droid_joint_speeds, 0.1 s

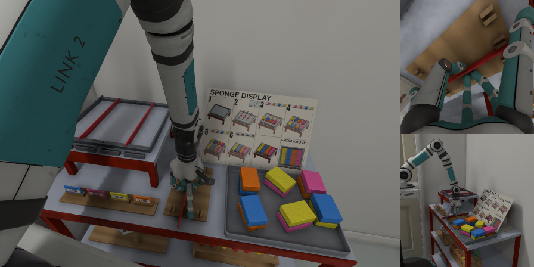R joints 2 43 119 1 17 -101, 491 -17 30, 0 0 -100, -14 99 0, 18, tips 0 -18 147, 109 -35 133, 10 13 146, -9 13 146, -112 -37 130. Torso joints 759. Base. Camera 99 -156 596, 76 20 -62, 29 -96 5

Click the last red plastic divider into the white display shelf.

[-0.01, 0.05, -0.02, 0.00, -0.03, 0.01, 0.93, 0.000, -0.070, 0.051, 0.036, -0.006, -0.038, 0.049, 0.080, 0.040, -0.060, 0.070, 0.040, -0.027, -0.009, -0.038, 0.000, 0.000, 0.000, 0.00]
